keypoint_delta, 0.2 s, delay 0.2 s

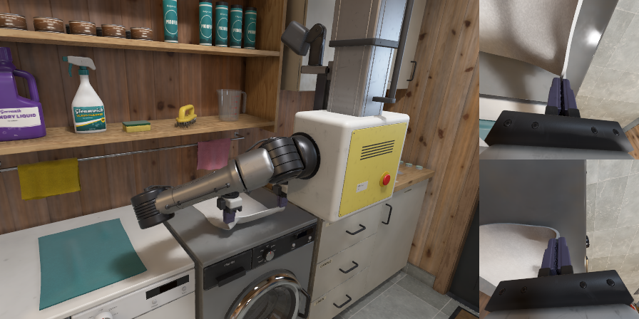R 206 560 1113, -1 100 2, 56 2 -83, 3. L -22 560 967, -2 100 2, 56 2 -83, 2. Base. Camera 653, 1 31 95, 100 -4 0

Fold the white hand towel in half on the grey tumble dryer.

R499412503511502481506499489 L498413504508498489513501481
